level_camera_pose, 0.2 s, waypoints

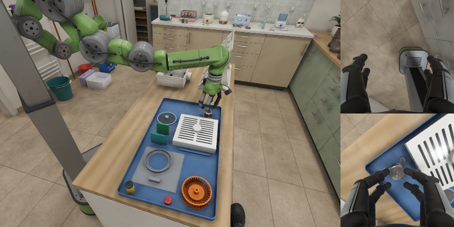R 197 520 680, -1 100 0, -73 -1 -69, 29, tips 18 -23 147, 18 22 147, -18 22 147, -18 -22 147. L -442 524 1217, 0 100 0, 65 0 -76, 126, tips 18 74 147, 18 -74 147, -18 -74 147, -18 74 147. Base. Camera 581, 1 64 77, 100 -1 0
R549630420499600500427499431029t500500500i500500500m500500500r500500500 L390631554500600500565500424126t500500500i500500500m500500500r500500500 B500500500

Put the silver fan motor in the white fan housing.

R549635420500600500428500431040t500495500i500505500m500506500r500495500
